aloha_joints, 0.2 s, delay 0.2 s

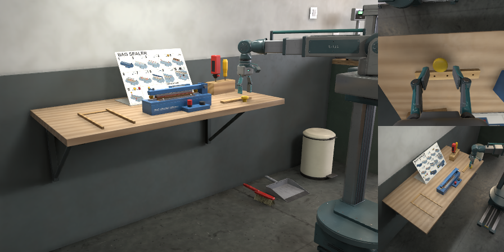R joints 59 89 72 72 0 -89 31, 361 -516 881, 0 1 -100, 100 -1 0, 53. Torso joints 630. Base. Camera 1687 866 1227, -55 -79 -27, -82 58 -1
[1.030, 1.551, 0.072, 0.072, 0.005, -1.555, 0.546, 0.55, 0.630, 0.000, 0.000, 0.000]

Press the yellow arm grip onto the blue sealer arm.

[1.030, 1.545, 0.071, 0.071, 0.001, -1.550, 0.546, 0.55, 0.630, 0.000, 0.000, 0.000]
